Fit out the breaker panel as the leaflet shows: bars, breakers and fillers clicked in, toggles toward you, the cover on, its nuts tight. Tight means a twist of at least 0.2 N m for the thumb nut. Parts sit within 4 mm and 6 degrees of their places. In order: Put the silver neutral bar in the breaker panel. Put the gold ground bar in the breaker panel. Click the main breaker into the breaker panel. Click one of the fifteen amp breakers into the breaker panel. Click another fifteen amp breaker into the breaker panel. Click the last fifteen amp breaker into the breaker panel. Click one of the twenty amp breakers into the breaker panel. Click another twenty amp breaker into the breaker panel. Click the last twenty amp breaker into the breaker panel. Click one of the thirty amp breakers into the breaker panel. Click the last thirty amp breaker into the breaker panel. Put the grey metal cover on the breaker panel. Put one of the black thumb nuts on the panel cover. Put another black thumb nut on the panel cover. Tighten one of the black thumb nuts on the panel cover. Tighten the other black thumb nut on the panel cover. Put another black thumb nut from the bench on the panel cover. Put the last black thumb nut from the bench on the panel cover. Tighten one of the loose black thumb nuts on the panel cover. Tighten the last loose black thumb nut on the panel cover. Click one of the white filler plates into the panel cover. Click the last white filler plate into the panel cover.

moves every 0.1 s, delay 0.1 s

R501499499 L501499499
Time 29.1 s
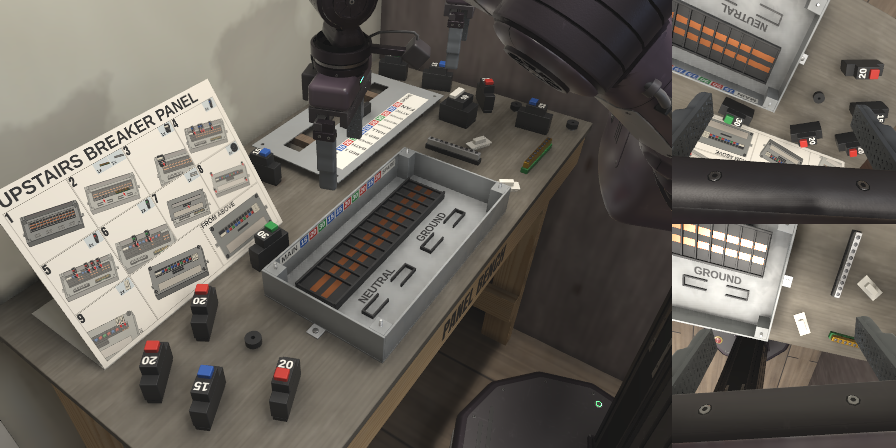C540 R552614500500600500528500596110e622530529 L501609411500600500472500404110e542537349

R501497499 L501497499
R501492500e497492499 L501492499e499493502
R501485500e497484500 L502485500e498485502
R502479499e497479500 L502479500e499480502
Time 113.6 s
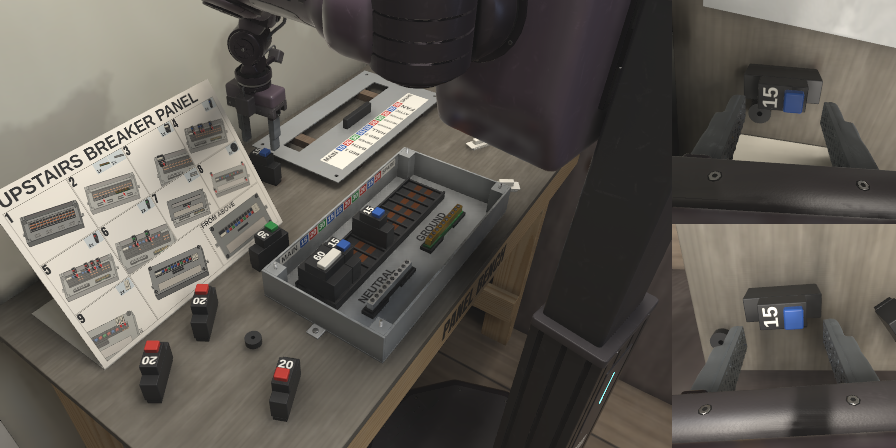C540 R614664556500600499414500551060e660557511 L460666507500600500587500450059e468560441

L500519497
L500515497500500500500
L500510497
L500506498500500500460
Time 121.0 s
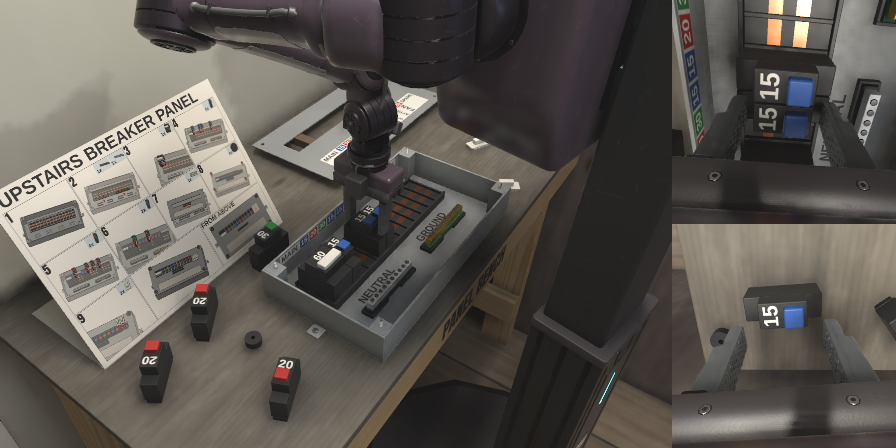C540 R614664556500600499414500551060e660557511 L512670449500600500581500441057e454563422

hold
hold
R499502498500501500500 L500492498
R498506496 L499485497
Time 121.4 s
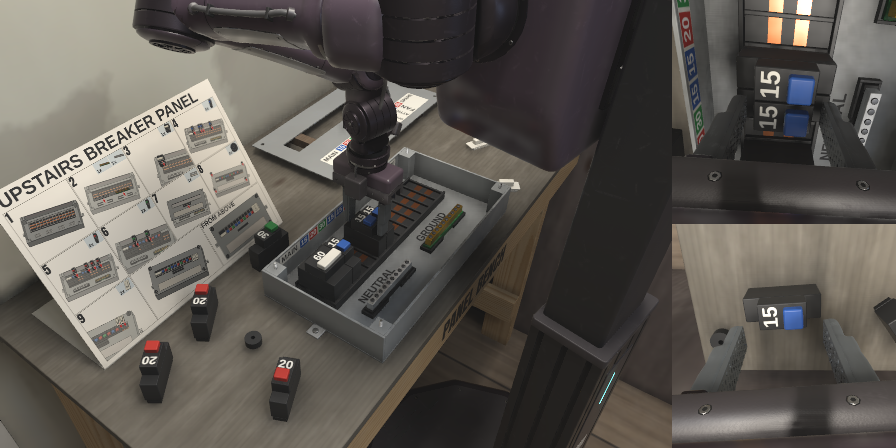C540 R614665556500600499414500552060e660557512 L512669448500600500581500441057e454562421

R498512496501501500500 L493482493501498500500
R498516497501501500500 L485482486502495500500
R498516498 L473485475504487499500e481485450
R499514498 L463490467506478498505e479487424
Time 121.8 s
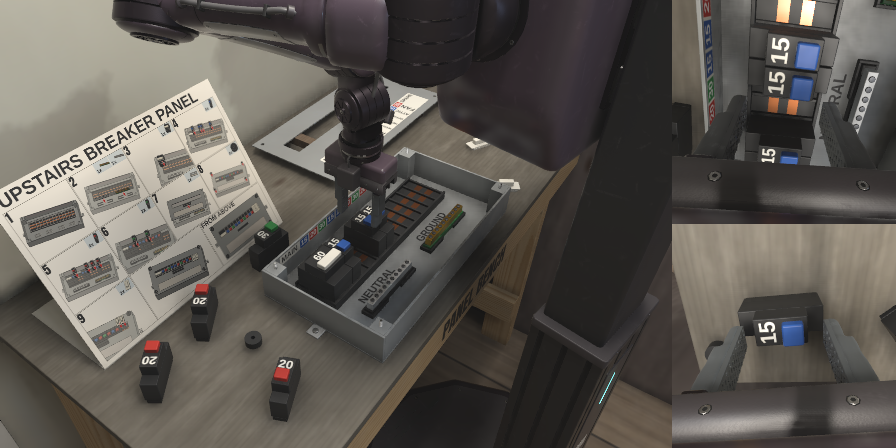C540 R613672555500600500415500553060e658557515 L505661443500600503586501449057e448556409

R499508498 L461492465507472497500e486489411
R500504498500500500460 L464493466507469496500e498490409
R502503498500500500460 L462495467504466496500
R502502499500500500460 L457497465502464496500
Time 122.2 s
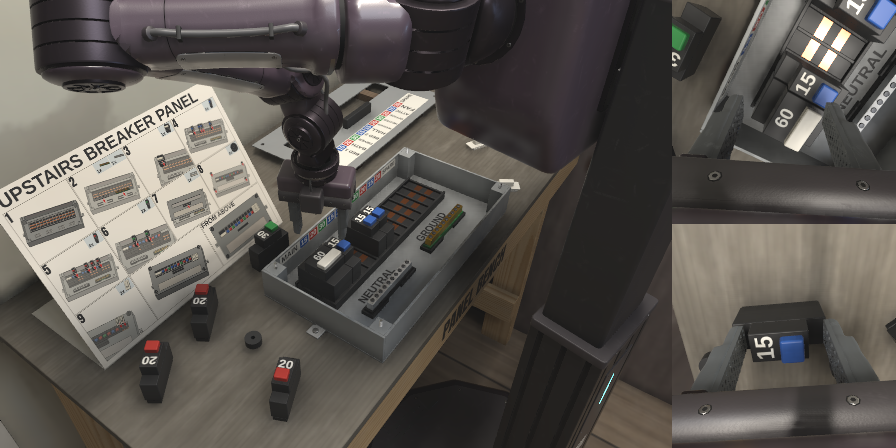C540 R612674555500600500415500553060e656558516 L490658430502599512599500487062e446553378

L455500462500463495500
R499499499500500500460 L454500460499462495500
R499499499500500500490 L453501460499462495500e540511446
R500499499500500500490 L454502459499462495503e535504461
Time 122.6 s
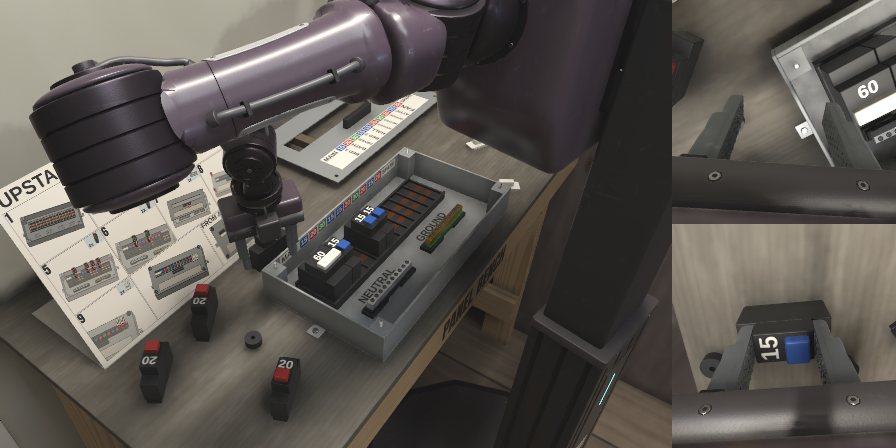C540 R613675555500600499415500553043e656557517 L468658412502599514587491549062e466558335

R500499500501500500490 L454504458497462496500
L453504457495462497500
L454504458494462498497
R500499499 L457504458492462499500
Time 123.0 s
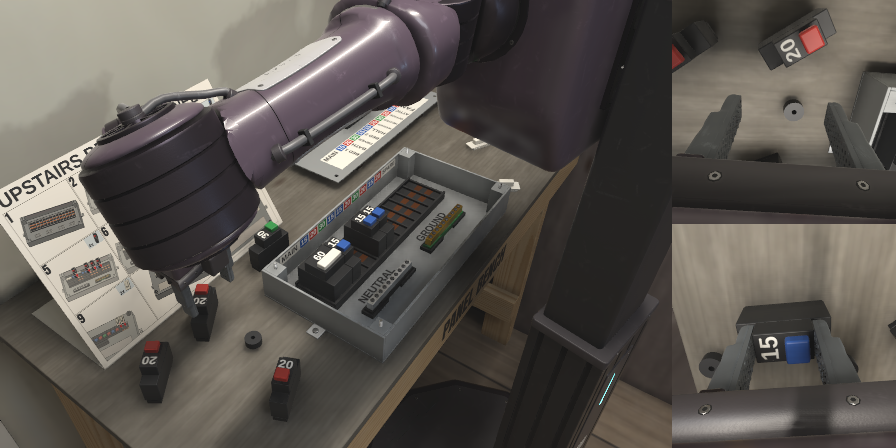C540 R613675555500600500415500553043e655557517 L450660396501600510552491585065e473558328

L463505464493465499500
L470506472495471500500
L480506481497480500500
L488505489498489501500
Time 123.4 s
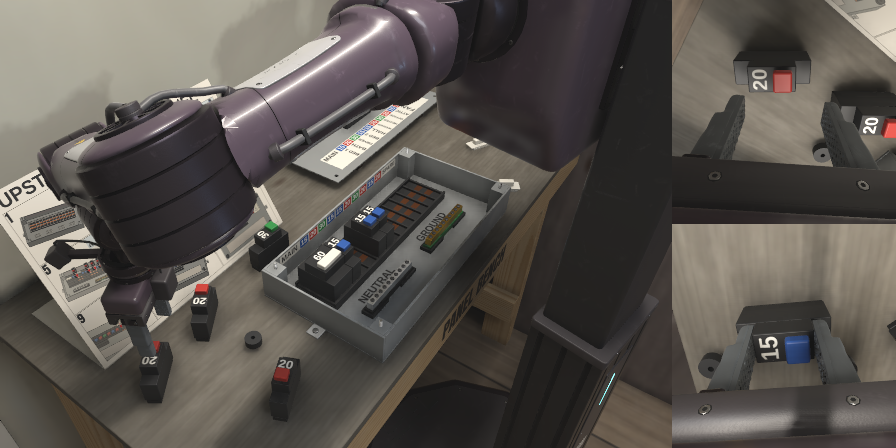C540 R613675555500600500415500553043e655557517 L434663381501600501503499600060e473557329

L495504495
hold
L500500499500500500500
hold
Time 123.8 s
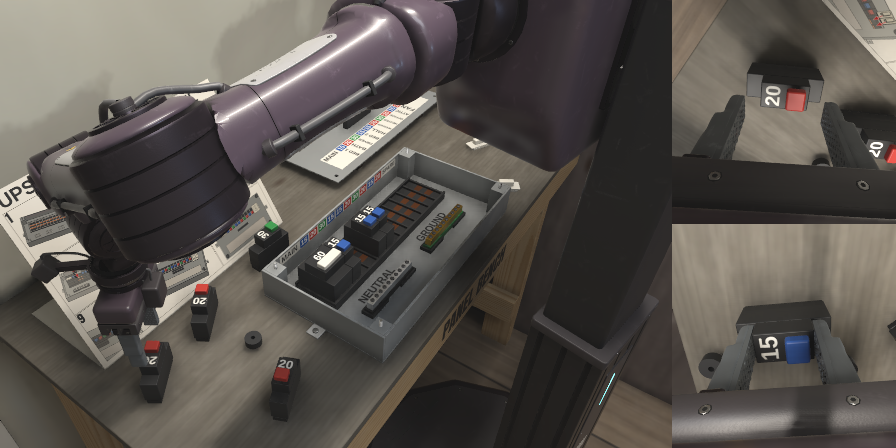C540 R613675555500600500415500553043e656557517 L433664380500600500499500600060e472557329

hold
L501499500
hold
R501499500
hold
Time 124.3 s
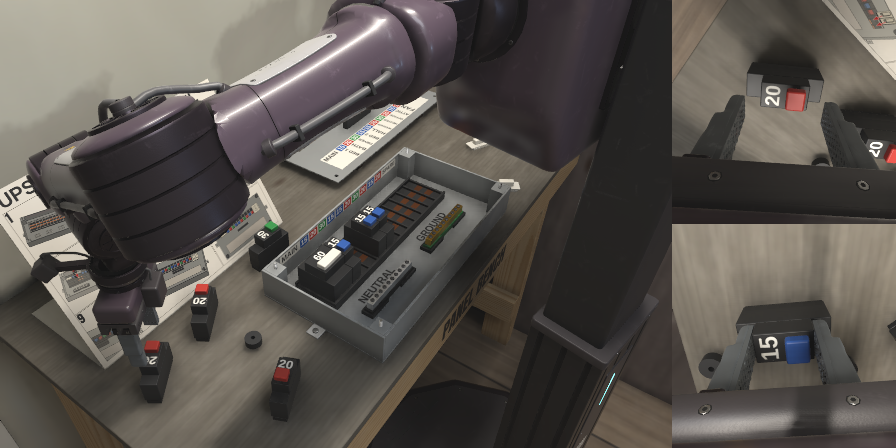C540 R613675555500600500415500553043e656557517 L433664380500600500499500600060e472557329

R501499500
hold
hold
R500493499
R499485497
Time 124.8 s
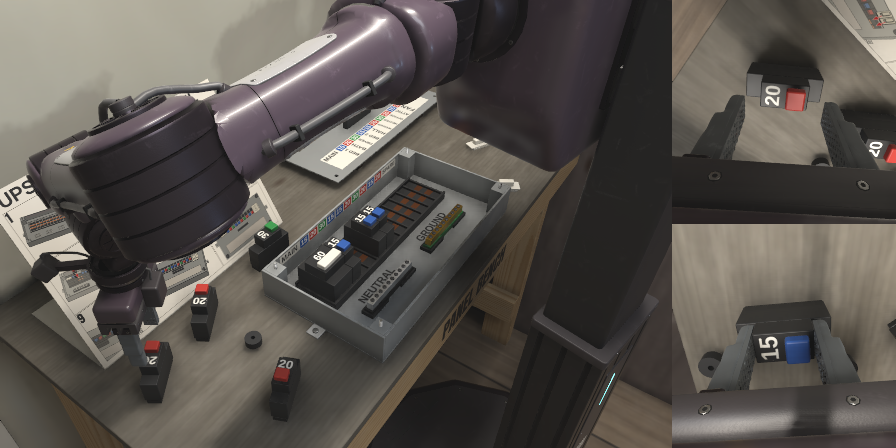C540 R613675555500600500415500553043e655557517 L433664380500600500499500600060e472557329

R493475492500496500500
R486469485500490500500
R474469475500478500500
R464474465500467500500e499501501
